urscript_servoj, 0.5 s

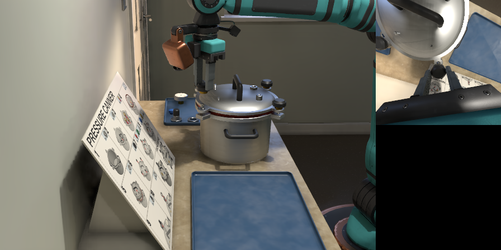R joints -7 3 82 0 95 -24, 679 72 1098, 0 0 -100, -51 86 0, 36. Camera 820 1115 1439, -9 -91 -40, -100 9 0
servoj([-0.1162, 0.0539, 1.4293, -0.0012, 1.6555, -0.4143])
rq_move(172)

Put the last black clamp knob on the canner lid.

servoj([-0.1143, 0.0531, 1.4370, -0.0002, 1.6482, -0.4221])
rq_move(195)
